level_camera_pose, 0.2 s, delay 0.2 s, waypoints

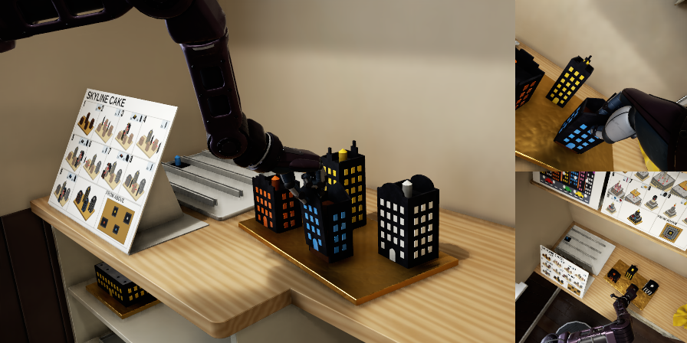R 62 356 936, 25 96 15, 89 -29 37, 1, tips 13 31 104, 21 43 106, 6 45 105, -8 35 50, -18 34 45. Base. Camera 486, -2 31 95, 100 8 0
R516589484525596515589471537001t500500500i500500500m500500500r500500500l500500500 B500500500

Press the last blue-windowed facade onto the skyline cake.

R517591485525596515588471537000t502506498i499496499m500499499l500499501
